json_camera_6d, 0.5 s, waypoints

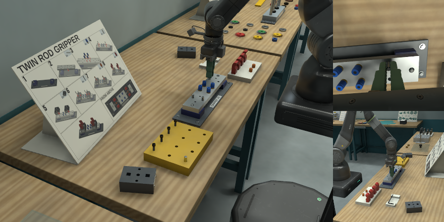R 161 -138 1248, -2 85 53, 46 -47 75, 7. Base. Camera 616, 1 -85 -53
{"arm": {"position": [0.161, -0.138, 1.248], "rotation": [-0.887, -0.257, 0.383, 0.461, -0.466, 0.755], "gripper": 0.007}, "base": [0.000, 0.000, 0.000]}

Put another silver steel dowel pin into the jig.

{"arm": {"position": [0.161, -0.130, 1.253], "rotation": [-0.887, -0.257, 0.383, 0.461, -0.467, 0.755], "gripper": 0.022}, "base": [0.000, 0.000, 0.000]}
